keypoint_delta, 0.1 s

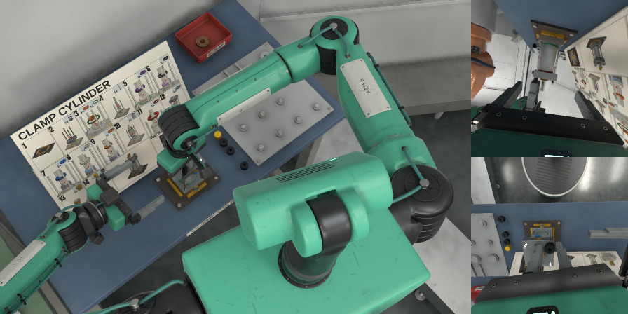R -74 1286 570, -1 100 0, -66 0 -75, 27. L -167 1299 537, 72 21 66, -67 0 74, 110. Base. Camera 1436, 4 91 42, 100 -4 0

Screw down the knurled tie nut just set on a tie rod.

R500500500491499490508499510 L500500500 B500500500
